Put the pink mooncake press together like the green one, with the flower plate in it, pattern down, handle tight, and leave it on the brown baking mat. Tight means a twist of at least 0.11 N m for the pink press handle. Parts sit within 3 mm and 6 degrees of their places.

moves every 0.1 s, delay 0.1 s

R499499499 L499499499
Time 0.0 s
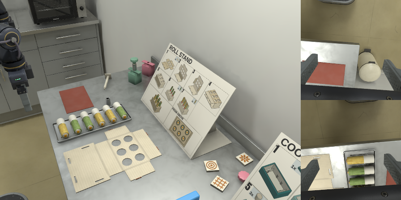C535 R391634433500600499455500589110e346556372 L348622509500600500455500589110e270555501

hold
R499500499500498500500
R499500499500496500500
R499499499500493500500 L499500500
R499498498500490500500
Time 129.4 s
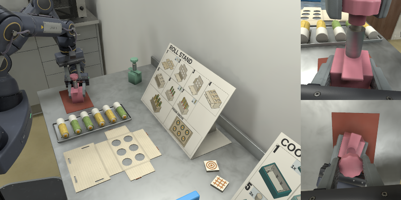C535 R412654504501600500410501456037e388566435 L413675499517526405402499482050e370589565

hold
R499499499500502500500
R499499499500500500500
hold
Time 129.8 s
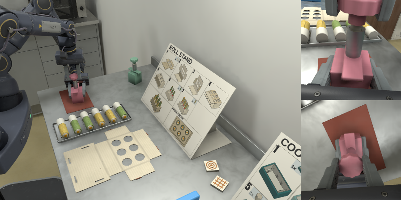C535 R412654504501600499401501485037e386566436 L413675499517526405402499482050e370589565

R499500499500504500500
R499500499500522500500
R499500499500543500500
R499500499500554500500
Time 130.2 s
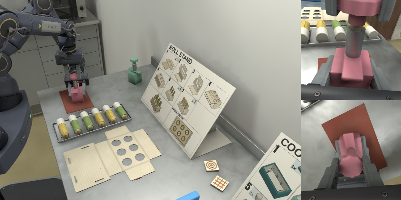C535 R412654504501600499400501497037e385565437 L413675499517526405402499482050e370589565

R499500499500557500500
R499500499500558500500e483497512
R499500499500556500500
R499500499500556500500
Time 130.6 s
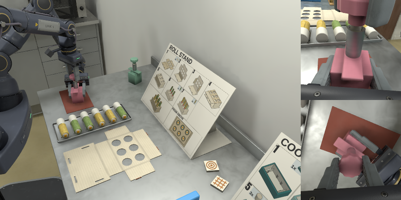C535 R412654504500600498428501569037e379564441 L413675499517526405402499482050e370589565

R499500499500553500500
R500500499500534500500
hold
R499500498500502499500
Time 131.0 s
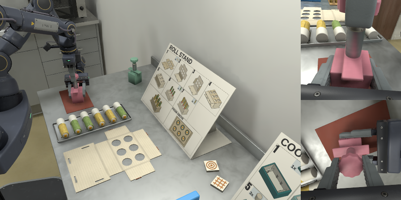C535 R412654504499600499488501599037e374563444 L413675499517526405402499482050e370589565

R499500498
hold
R500500499500503500500
R499500499500522500500
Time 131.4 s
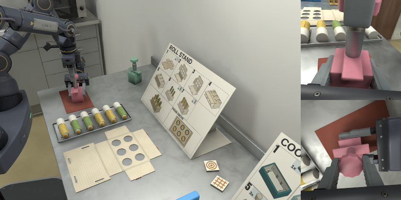C535 R412654504499600499490501600037e373563444 L413675499517526405402499482050e370589565

R499500499500543500500
R499500499500554500500
R499500499500556500500
R499499499500557500500
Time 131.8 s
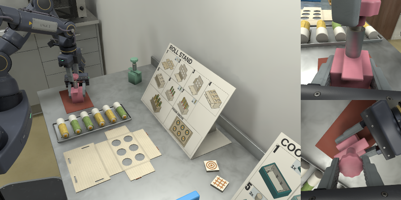C535 R412654504499600499539501592037e370563447 L413675499517526405402499482050e370589565

R499499498500558500500
R499499498500557500500
R499500499500552499500
R500500499500534499500
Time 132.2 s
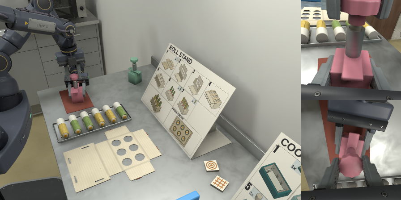C535 R412654504498600501594502534037e363564451 L413675499517526405402499482050e370589565

R500499499500513500500
hold
hold
R499499499500500499510
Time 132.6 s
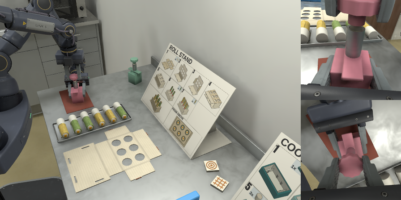C535 R412654504498600501600502504037e361565453 L413675499517526405402499482050e370589565

hold
hold
hold
hold
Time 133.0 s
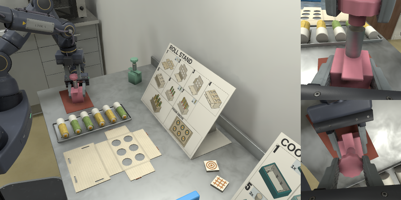C535 R412654504499600501600501504039e360565453 L413675499517526405402499482050e370589565

hold
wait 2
R499500498500479500500
R499500498500458500500
R499500498500448500500
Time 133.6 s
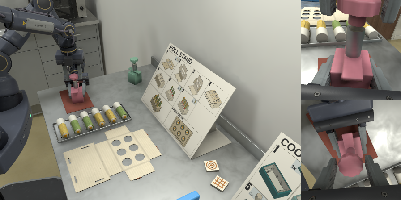C535 R412655504499600501599501515047e361564453 L413675499517526405402499482050e370589565

R499499499500446500500e514499492
R499499499500448500500
R500499499500447500500
R500499499500447500500
